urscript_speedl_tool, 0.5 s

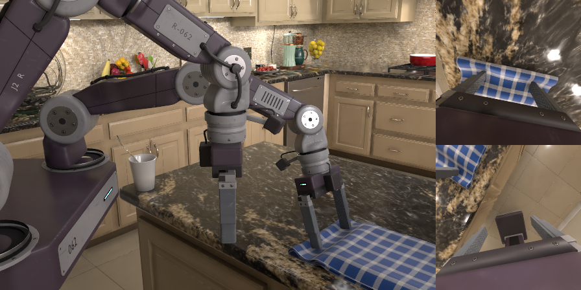R 9 327 653, 0 100 0, -2 0 -100, 110. L 243 461 836, 22 95 -22, 72 0 69, 110. Camera 480, -1 28 96, 100 3 0

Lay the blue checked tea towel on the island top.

speedl(in_tool([0.000, 0.000, 0.000, 0.00, 0.00, 0.00]), a=5) # right
rq_move(0) # right
speedl(in_tool([0.184, -0.015, -0.059, 0.00, 0.00, 0.00]), a=5) # left
rq_move(0) # left
